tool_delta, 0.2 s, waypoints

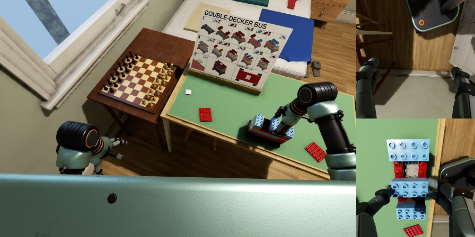R 420 635 292, 1 100 0, -33 0 -95, 57, tips 0 -47 145, 12 27 147, -12 26 146. L -253 620 149, 0 100 0, -38 0 -92, 126, tips 0 75 145, 12 -74 147, -12 -74 147. Base. Camera 772, 0 89 46, 100 0 0

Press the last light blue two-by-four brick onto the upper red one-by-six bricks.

R500500506500500500486t500535493i500475491m500476491 L500500500500499500500 B500500500
